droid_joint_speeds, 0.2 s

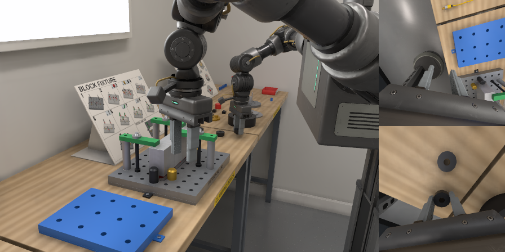R joints 101 86 -129 118 -64 -13 -90, 304 -527 31, 1 0 -100, 49 -87 1, 36. L joints 123 39 -114 132 -72 17 49, 411 259 242, 0 0 -100, 76 -65 0, 39. Torso joints 804. Base. Camera 302 903 514, 14 -94 -32, -99 -16 3

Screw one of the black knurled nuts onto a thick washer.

[0.33, -0.06, 0.37, 0.43, -0.67, 0.22, 0.08, 0.77, -0.01, 0.00, -0.01, -0.02, 0.00, 0.00, -0.02, 0.65, 0.000, 0.000, 0.000, 0.00]
